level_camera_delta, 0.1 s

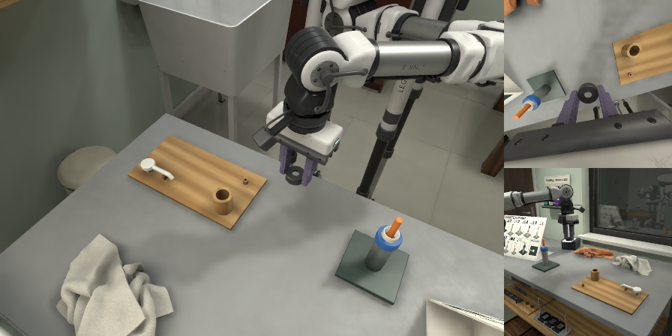R 83 468 407, -1 100 0, -81 0 59, 35. Base. Camera 678, 1 75 66, 100 -1 0

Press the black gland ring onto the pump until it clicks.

R549488479500500499466 B500500500
